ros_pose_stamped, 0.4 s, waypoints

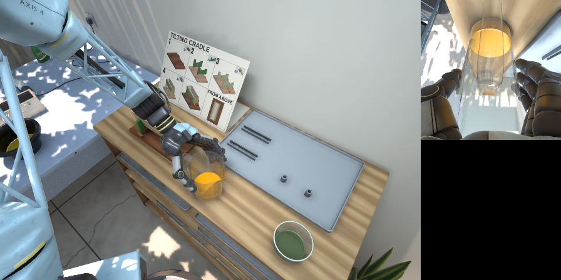R 387 -323 112, -54 -46 -71, 64 -76 0, 111, tips 0 -71 176, 30 57 178, 0 63 178, -30 60 178. Base. Camera -10 -266 756, 62 -13 -78, -25 -97 -4
pose: {position: {x: 0.3865, y: -0.3234, z: 0.1122}, orientation: {x: 0.869, y: 0.317, z: -0.356, w: 0.132}}
gripper: {position: 0.1107}
thumb: {thumb_x: 0.0000, thumb_y: -0.0715, thumb_z: 0.1758}
index: {index_x: 0.0303, index_y: 0.0567, index_z: 0.1779}
middle: {middle_x: 0.0000, middle_y: 0.0625, middle_z: 0.1778}
ring: {ring_x: -0.0303, ring_y: 0.0596, ring_z: 0.1782}
base: {forward: 0.0000, left: 0.0000, turn_left: 0.000}

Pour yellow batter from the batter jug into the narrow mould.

pose: {position: {x: 0.3865, y: -0.3234, z: 0.1112}, orientation: {x: 0.867, y: 0.317, z: -0.360, w: 0.131}}
gripper: {position: 0.1147}
thumb: {thumb_x: 0.0000, thumb_y: -0.0743, thumb_z: 0.1757}
index: {index_x: 0.0303, index_y: 0.0596, index_z: 0.1779}
middle: {middle_x: 0.0000, middle_y: 0.0653, middle_z: 0.1778}
ring: {ring_x: -0.0303, ring_y: 0.0625, ring_z: 0.1783}
base: {forward: 0.0002, left: 0.0000, turn_left: 0.000}
